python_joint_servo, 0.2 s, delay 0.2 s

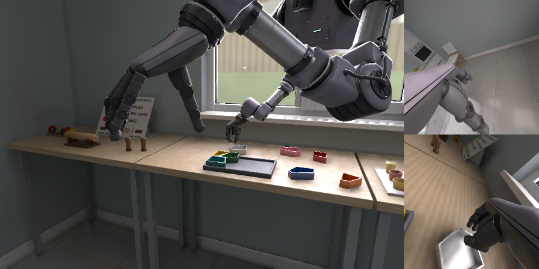R joints -53 34 105 -22 -51 106, 147 -507 65, 0 1 -100, 45 -89 -1, 18, tips 15 30 124, 22 64 125, 5 63 125, -11 41 65, -27 38 59. L joints 30 27 96 27 -89 3, 592 424 352, 0 0 -100, -100 0 0, 96, tips 15 12 123, 26 -105 124, 5 -106 125, -16 -106 122, -40 -102 103. Torso joints 677. Base. Camera 614 804 429, -21 -95 -23, -98 22 -1
right.servo_j([-0.921, 0.595, 1.837, -0.380, -0.881, 1.849])
right.gripper.move(0.018)
right.move_thumb(0.015, 0.030, 0.124)
right.move_index(0.022, 0.064, 0.125)
right.move_middle(0.005, 0.063, 0.125)
right.move_ring(-0.011, 0.041, 0.065)
right.move_little(-0.027, 0.038, 0.059)
left.servo_j([0.519, 0.472, 1.684, 0.468, -1.545, 0.051])
left.gripper.move(0.096)
left.move_thumb(0.015, 0.012, 0.123)
left.move_index(0.026, -0.105, 0.124)
left.move_middle(0.005, -0.106, 0.125)
left.move_ring(-0.016, -0.106, 0.122)
left.move_little(-0.040, -0.102, 0.103)
torso.move(0.677)
base.move(0.000, 0.000, 0.000)

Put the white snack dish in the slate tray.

right.servo_j([-0.952, 0.643, 1.772, -0.422, -0.756, 1.870])
right.move_middle(0.005, 0.064, 0.125)
right.move_ring(-0.012, 0.041, 0.065)
